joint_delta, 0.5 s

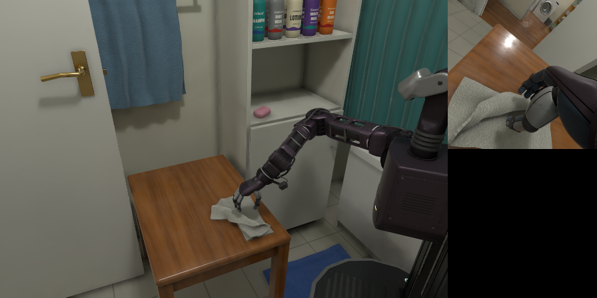R joints 87 35 -100 111 -132 53 -121, 509 -3 572, 6 5 -100, 84 54 8, 43, tips 13 12 104, 18 67 106, 3 67 105, -11 67 102, -23 69 92. Torso joints 303. Camera 239 829 1299, 34 -80 -49, -92 -38 -2

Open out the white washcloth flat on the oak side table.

R496346499133694448304501t500500501i501499501r500500499l500500500
